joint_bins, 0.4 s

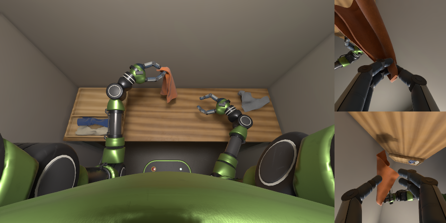R joints 31 -13 99 89 -62 149, 471 -194 186, 35 87 -34, -92 24 -32, 35, tips 0 -26 145, 12 25 147, -12 26 147. L joints 0 -5 113 86 -39 160, 550 24 366, 30 -93 -20, 82 14 56, 0, tips 0 7 145, 12 -2 146, -12 -3 148. Torso joints 795. Base. Head 0 66. Camera 92 0 918, 41 0 -91, 0 -100 0

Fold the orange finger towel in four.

128 128 128 128 128 128 70 128 128 128 128 128 128 128 128 128 128 128 128 128 128 128 1 128 128 128 128 128 128 128 128 128 128 128 128 128 128 128
